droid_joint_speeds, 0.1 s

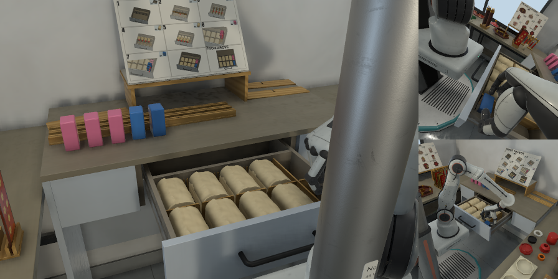R joints 43 11 120 -9 96 -168, 324 -175 97, -15 -4 -99, 0 100 -4, 27, tips 23 34 155, 24 99 157, 9 64 91, -15 60 81, -31 59 74. Torso joints 390. Base. Camera -231 335 583, 85 -30 -44, -34 -94 -1

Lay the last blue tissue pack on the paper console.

[0.00, -0.07, -0.03, -0.06, 0.12, -0.02, 0.92, 0.000, 0.000, 0.000, 0.000, 0.000, 0.000, 0.000, 0.000, 0.000, 0.000, 0.000, 0.000, 0.000, 0.000, 0.000, 0.000, 0.000, 0.000, 0.00]
